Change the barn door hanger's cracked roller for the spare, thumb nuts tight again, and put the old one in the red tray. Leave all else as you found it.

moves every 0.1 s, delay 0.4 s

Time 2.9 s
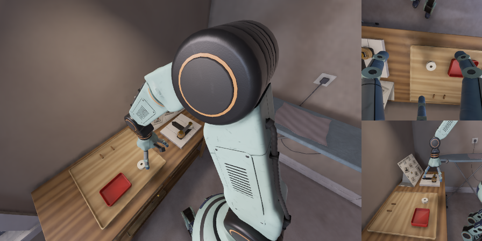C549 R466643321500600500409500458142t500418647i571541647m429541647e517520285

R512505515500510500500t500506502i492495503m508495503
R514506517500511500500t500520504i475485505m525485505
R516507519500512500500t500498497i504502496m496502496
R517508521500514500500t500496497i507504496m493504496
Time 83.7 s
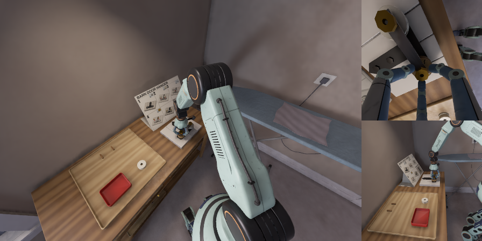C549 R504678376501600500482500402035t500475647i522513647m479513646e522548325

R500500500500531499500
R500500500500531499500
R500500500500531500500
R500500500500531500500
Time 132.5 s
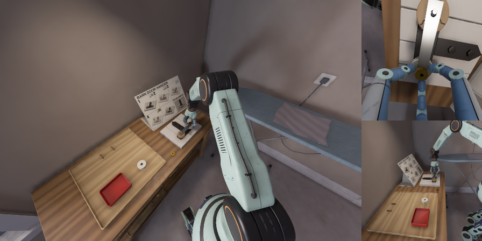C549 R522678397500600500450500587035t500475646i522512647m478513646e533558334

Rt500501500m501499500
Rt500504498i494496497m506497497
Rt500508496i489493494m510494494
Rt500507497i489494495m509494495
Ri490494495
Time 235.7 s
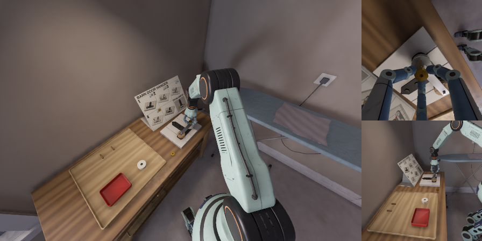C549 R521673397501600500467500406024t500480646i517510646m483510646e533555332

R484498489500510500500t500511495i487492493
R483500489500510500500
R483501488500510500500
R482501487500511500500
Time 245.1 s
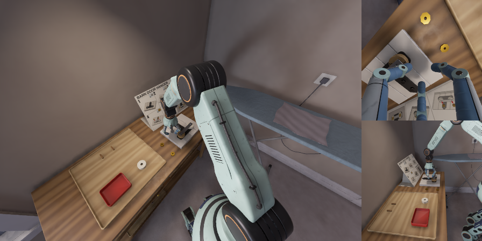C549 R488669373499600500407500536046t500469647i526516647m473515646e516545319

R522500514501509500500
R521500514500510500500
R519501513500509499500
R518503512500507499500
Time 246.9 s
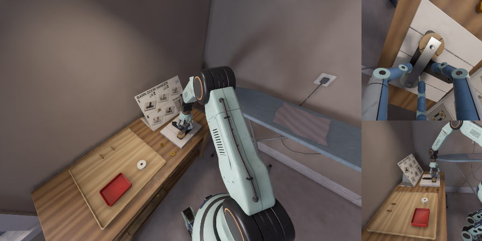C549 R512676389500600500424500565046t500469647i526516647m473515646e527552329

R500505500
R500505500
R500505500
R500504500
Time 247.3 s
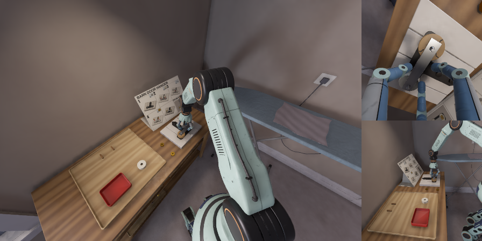C549 R511679388500600500424500565046t500469647i526516647m473515646e527554330

R500503500
hold
hold
hold
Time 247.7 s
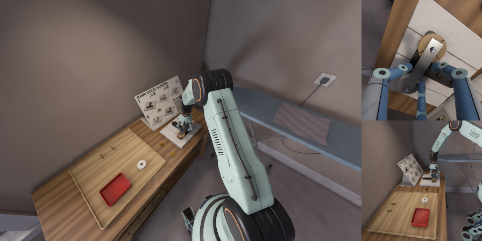C549 R511681388500600500424500565046t500469647i526516647m473515646e527555331

Rt500505500i496497500m504498500
hold
R501500500t500505500i496497500m504498500
Rt500501500i499499500m501499500
Rt500505498i494497497m506496497
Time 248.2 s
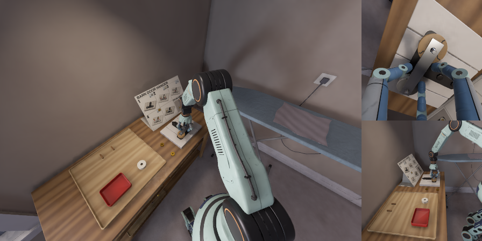C549 R511682388500600500424500565046t500469647i526516647m473515646e527556331

Rt500510496i487493494m513493494
Rt500515493i482490490m519489490
Ri486491493m514491493
Rt500517493i491490495m509491495
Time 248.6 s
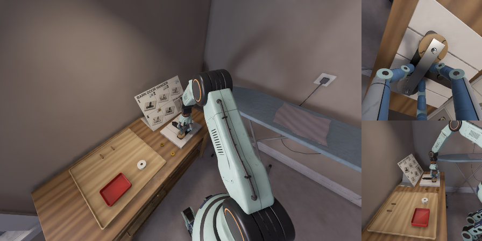C549 R511682388500600500424500565037t500473647i523513646m477513646e527556331

Rt500516494i492491496m508491496
hold
hold
hold
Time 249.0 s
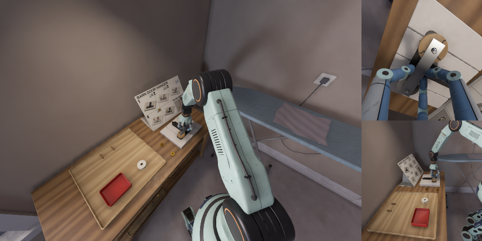C549 R511682388500600500424500565020t500476646i510510641m489510641e527556331

hold
hold
hold
hold
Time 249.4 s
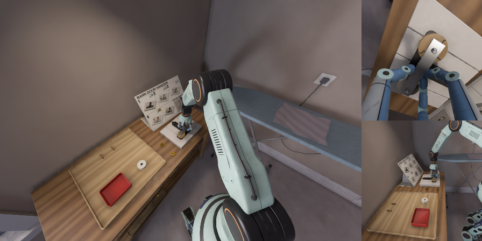C549 R511682388500600500424500565018t500475646i509510642m491510642e527556331

R500499499
R500497499
R500495500
R500495500
R500495500
R500494500
R500493500
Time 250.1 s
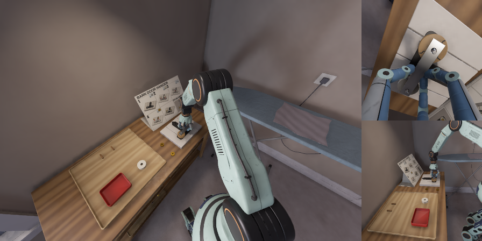C549 R511681388500600500424500565018t500475646i508510642m492510642e527555331

R500493500
R500494500
R500494500
R500494500
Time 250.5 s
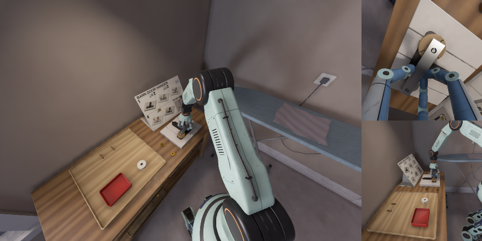C549 R511679388500600500424500565018t500475646i508510642m492510642e527554330

R500495500
hold
hold
hold
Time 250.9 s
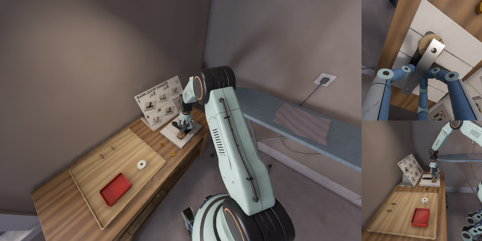C549 R511676388500600500424500565018t500475646i508510642m492510642e527552329

R500496500500499500500
R500493499500498500500
R497492497500495499500
R494494494500491499500
R493496492500489499500
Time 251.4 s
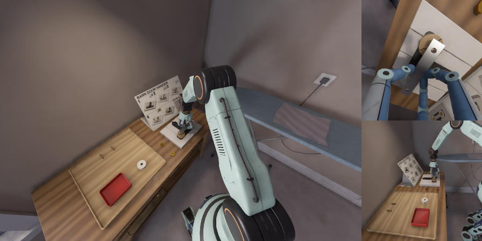C549 R511675388500600500424500564018t500475646i508510642m492510642e527551329

R492497491500489499500
R491498489500488499500
R490498488500487499500
R490499488500486499500
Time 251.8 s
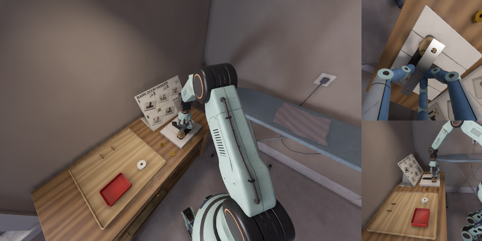C549 R510673386501600500418501557018t500475646i508510642m492510642e527549327

R489499488500486499500
R489499488500485499500
R489499487500485499500
R488500486500484499500
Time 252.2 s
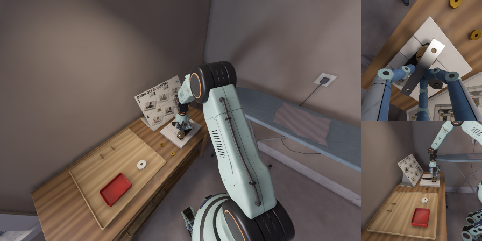C549 R506672382502600501409502540018t500475646i508510642m492510642e524547324

R488500486500484499500
R488499486499484499500
R487499486500483499500
R486500486500483498500
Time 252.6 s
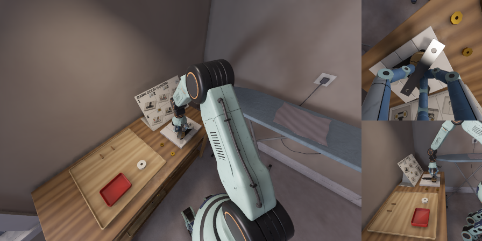C549 R501672376504600502402503519018t500475646i508510642m492510642e522545322

R487500485500483498500
R487500485500482499500
R487500485500482499500
R487500486500483499500
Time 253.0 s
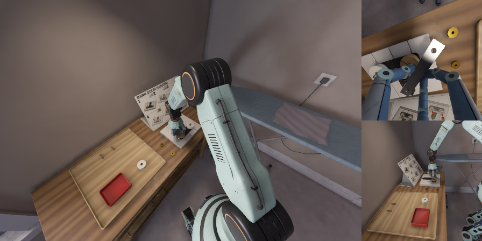C549 R496672370505600503400505494018t500475646i508510642m492510642e518543319

R487500485500483499500
R488499485500483499500
R487499485500483499500
R487501486500483498500
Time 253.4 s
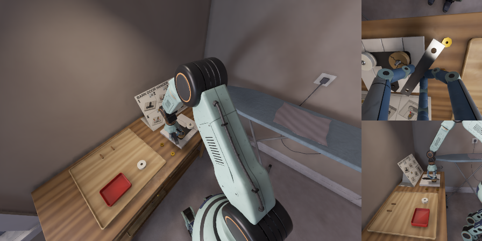C549 R490672364506600504406507468018t500475646i508510642m492510642e515542315

R487502486500483498500
R488505486500483499500
R490507487500485499500
R491510490500490499500
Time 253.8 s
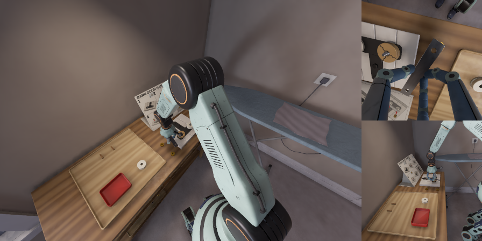C549 R484672357507600506417509445018t500475646i508510642m492510642e512540312

R493512492500495500500
R495514495
R498514497
R499515498
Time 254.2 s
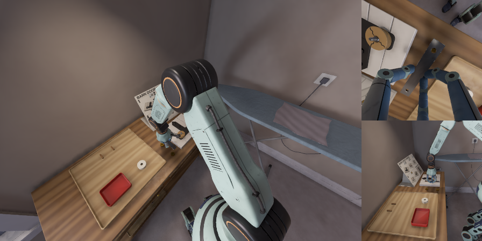C549 R479675352507599508432511427018t500475646i508510642m492510642e508540310

R499514499
R500514500
R500513500500500500500
R500512500
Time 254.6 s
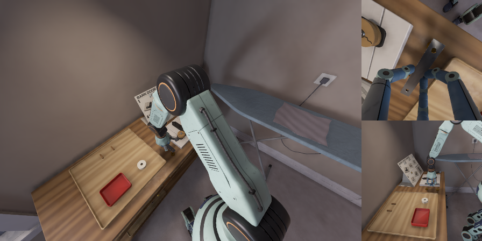C549 R478681350507599508434511425018t500475646i508510642m492510642e505544311

R500511499
R500509500
R500508500
R500505500
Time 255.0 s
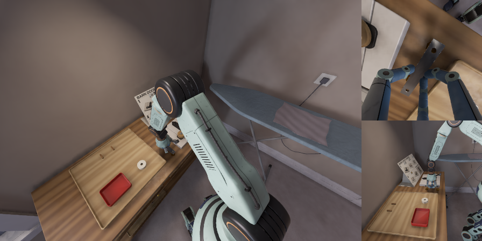C549 R478687350507599508434511425018t500475646i508510642m492510642e502548313

hold
hold
hold
hold
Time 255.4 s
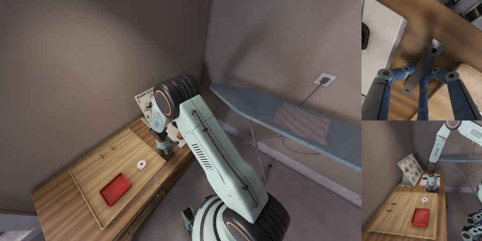C549 R478691349507599508435511425018t500475646i508510642m492510642e501552315

R501501501
hold
R500502500
R500502500
hold
R500501500
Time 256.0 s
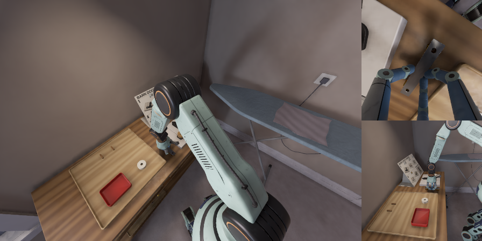C549 R478692350507599508434511425018t500475646i508510642m492510642e501552315

R500501500
R500502500
hold
R500501500
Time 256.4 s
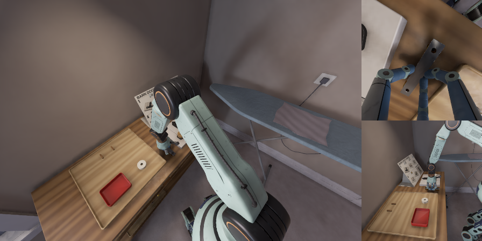C549 R478692350507599508434511425018t500475646i508510642m492510642e501553316

R500501500
hold
R500499500
hold
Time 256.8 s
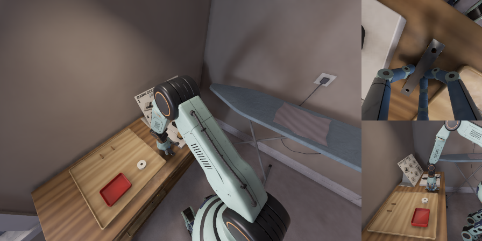C549 R478693350507599508434511425018t500475646i508510642m492510642e500553316

R500500500
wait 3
Rt500508497i497496498m503496498
Rt500499500i499500500m501500500
Rt500498500i502501500m498501500
Rt500496500i504502500m496502500
Rt500493500i512505502m488505502
Rt500493500i517505504m483505504
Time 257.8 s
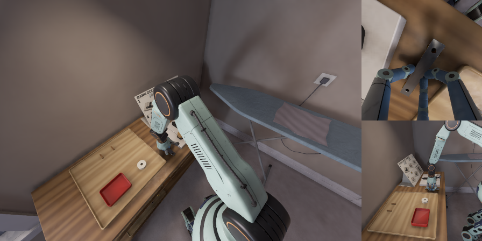C549 R478693350507599508434511425018t500475646i508510642m492510642e500553316

Rt500498500
Ri509502503m491502503
hold
Ri502500501m498500501
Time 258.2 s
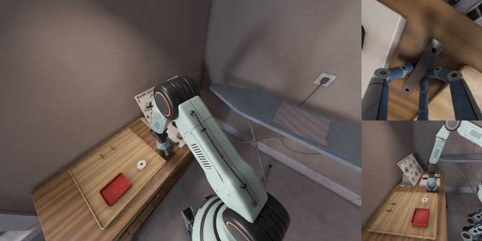C549 R478693350507599508434511425031t500469647i514513643m485513643e500553316

hold
Ri501500500
hold
R500498500
R500493500
R500488500t500499500i502500500m498501500
R500486500
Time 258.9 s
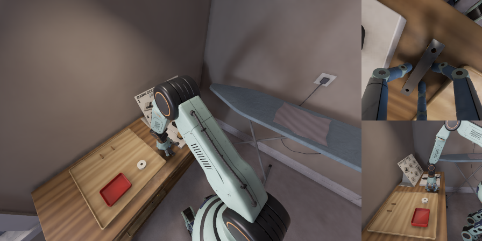C549 R478693350507599508434511425047t500468647i527516646m473516647e500553316

R500485500t500497500i503501500m497501500
R500484500m498501500
R500481500499501500500t500496500i503502500m497502500
R500480500499504500500
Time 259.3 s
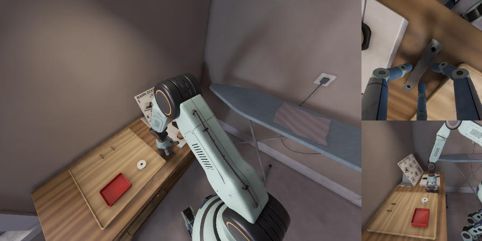C549 R478690350507599508435511425048t500468647i528516646m473516647e501551315

R501479501499506501500t500496500i503502500m496502500
R502479502499507501500
R505480505499508501500t500496500i504502500m496502500
R508482509499508501500i503502500
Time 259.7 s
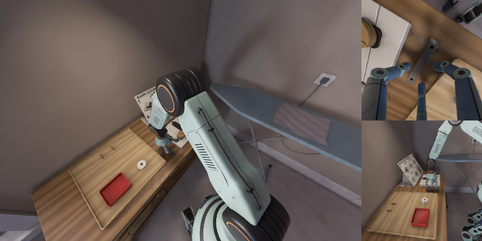C549 R478682350507599508433510426055t500464647i531517646m470518647e504546312

R512485513499507501500t500496500i504503500m496502500
R515489516499507502500i503502500
R516494517499508502500t500497500i503502500m497502500
R517498518499508501500
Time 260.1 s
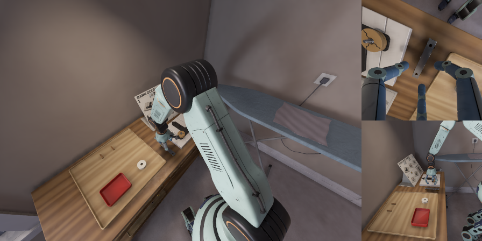C549 R479673351506600506425508434063t500460647i534519646m466520647e507540310

R517500518499508501500
R517500517499508501500
R518499517499508501500
R517499517499508501500
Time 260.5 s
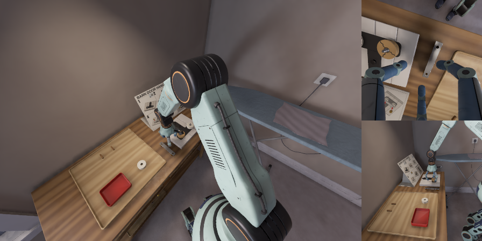C549 R486669358504600504418505443070t500457647i537522646m463521647e513538311

R517500517500507501500
R516500516500507501500
R515501516499507501500
R515503515499507501500
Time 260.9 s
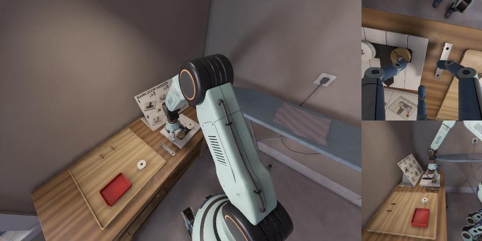C549 R493669366502600502412503453072t500456647i538522646m462522647e517539315

R513507514500505501500
R510510510500503500500
R507513507
R503515503
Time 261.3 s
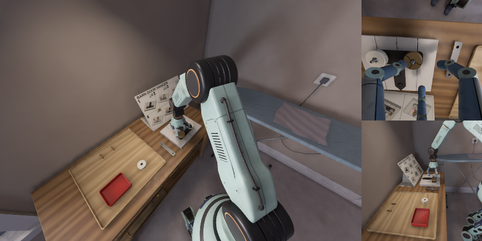C549 R500669373501600500407501462072t500456647i538522646m462522647e521541319

R501515501
R500513500
R500509500
hold
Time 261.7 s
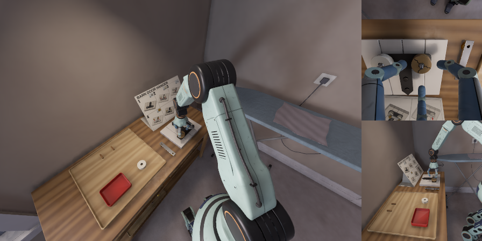C549 R504674376501600500406500466072t500456647i538522646m462522647e523545323

R500501500
hold
hold
R500501500
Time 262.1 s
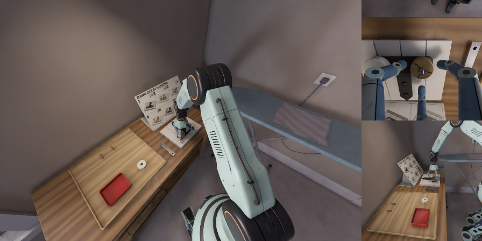C549 R504679376501600500406501466072t500456647i538522646m462522647e522549325

R500503500
R500505500500500501500
R500506500
R500506500
R500506500
R500506500
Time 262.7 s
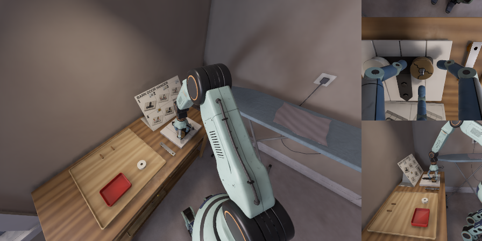C549 R504679376501600500406501466072t500456647i538522646m462522647e522549325

R500505500
R500505500
R500505500
R500505500
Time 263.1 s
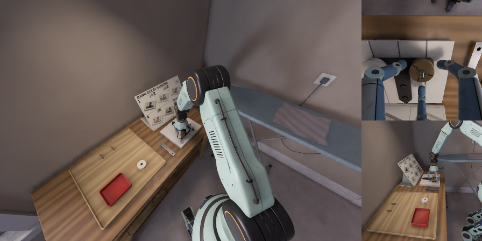C549 R504682376500600500406500466072t500456647i538522646m462522647e522551326

hold
hold
Rt500501500i499499500m501499500
Rt500505500i496498500m504497500
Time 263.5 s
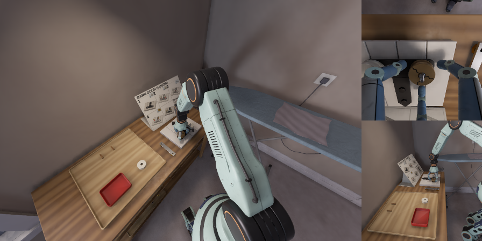C549 R504684376500600500406500466072t500456647i538522646m462522647e522552327

hold
Rt500505500i496498500m504498500
Rt500505500i496497500m505498500
Rt500505500i496497500m505498500
Rt500505500i496497500m505497500
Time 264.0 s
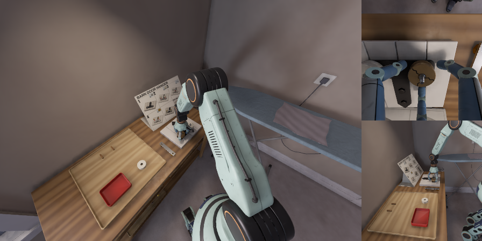C549 R504685376500600500406500466070t500457647i537521646m463521647e522553328

Rt500505500i496498500m504497500
Rt500505500i496498500m504497500
Rt500503499i497498499m503498499
Rt500508497i490495497m510494496
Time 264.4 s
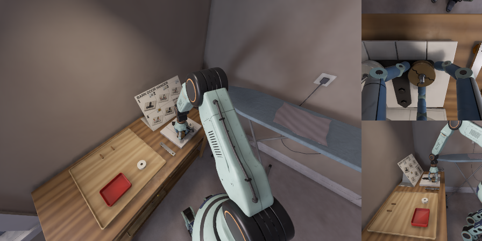C549 R504685376500600500406500466058t500464647i532518646m468519647e522553328

Rt500513495i484491494m516491493
Rt500514495i483490493m517490493
Ri484491494
Rt500513496
hold
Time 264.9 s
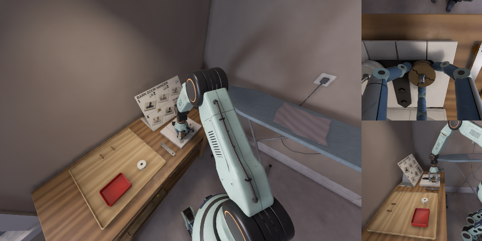C549 R504685376500600500406500466052t500467647i530517646m471517647e522553328

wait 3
R499499500
R499497500
R500495500
R500494500
R499494500
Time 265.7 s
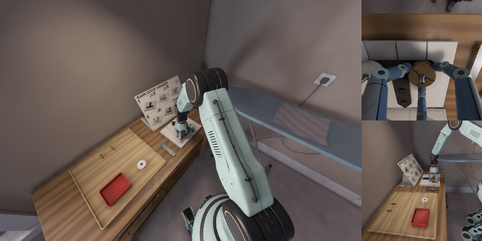C549 R504685376500600500406500466050t500468646i529516646m472516646e522553328

R499494500
R500494500
R500494500
R499494500
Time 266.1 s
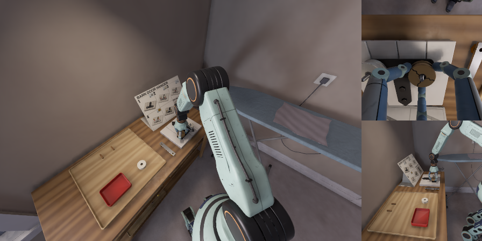C549 R504683376500600500406500466050t500468646i529516646m472516646e522552327

R499494500
R500494500
R500494500
R500494500
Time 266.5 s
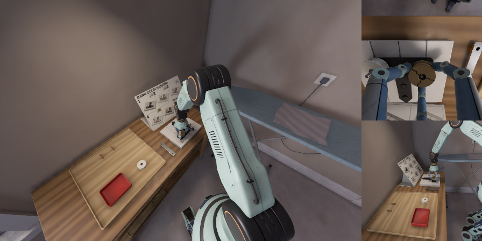C549 R504681376500600500406500466050t500468646i529516646m472516646e522550326

R500494500
R500494500
R500494500
R500494500
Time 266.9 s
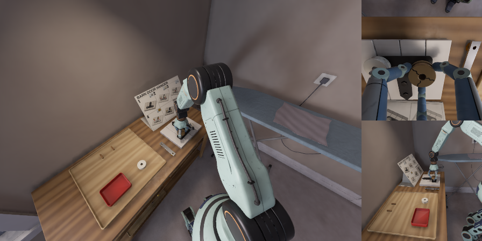C549 R504678376500600500406500466050t500468646i529516646m472516646e523548325

R500495500
R500495500
R500496500
hold
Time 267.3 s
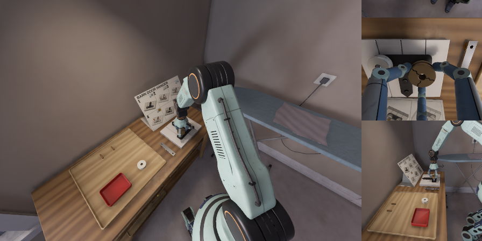C549 R504676376500600500406500466050t500468646i529516646m472516646e523547324

hold
R500499500
R497495497
R494492494
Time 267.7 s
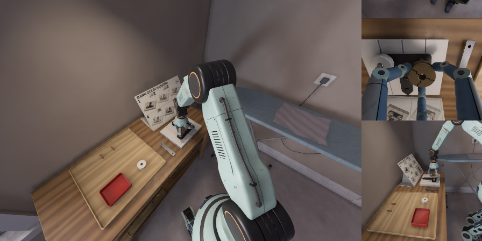C549 R504674376500600500406500466050t500468646i529516646m472516646e523546323

R490493490
R486495487
R483498484
R482500482
R481500481
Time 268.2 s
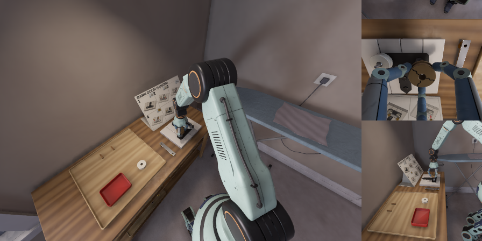C549 R502672375500600500406500466050t500468646i529516646m472516646e523544322

R479500479
R478500478
R478500477
R477500477
